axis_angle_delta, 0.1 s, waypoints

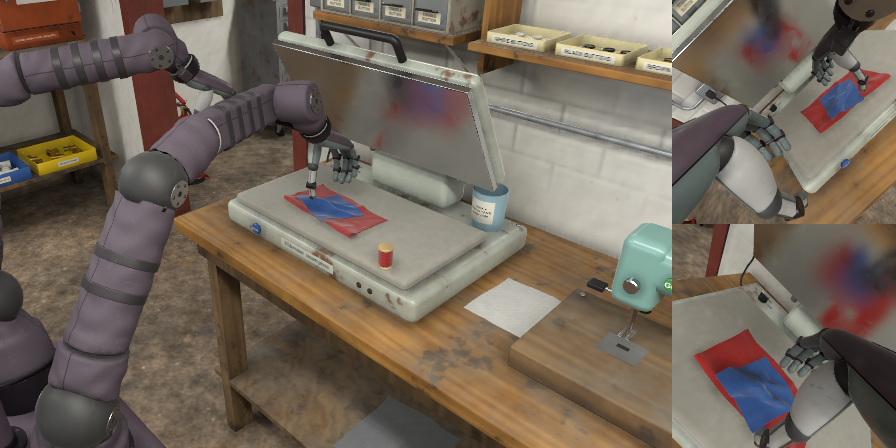R 712 -47 921, 0 0 -100, 98 22 0, 83, tips 15 -7 139, 21 91 141, 4 91 141, -13 92 136, -27 94 121. L 584 155 1017, 1 -1 -100, -98 20 -1, 56, tips 15 -6 139, 21 -77 140, 4 -77 140, -13 -78 136, -27 -81 121. Camera -121 -931 1498, 61 62 -49, 71 -70 0

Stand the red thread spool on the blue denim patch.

right position: -0.6 -0.3 1.1; rotation: -0.06 -0.04 -1.00 4.6; gripper: 8.3; thumb: 0.0 0.0 0.0; index: 0.0 0.0 0.0; middle: 0.0 0.0 0.0; ring: 0.0 0.0 0.0; little: 0.0 0.0 0.0
left position: 0.0 0.0 0.0; rotation: 0.53 -0.07 0.84 0.3; gripper: 5.6; thumb: 0.0 0.0 0.0; middle: 0.0 0.0 0.0; ring: 0.0 0.1 0.0; little: 0.0 0.0 0.0
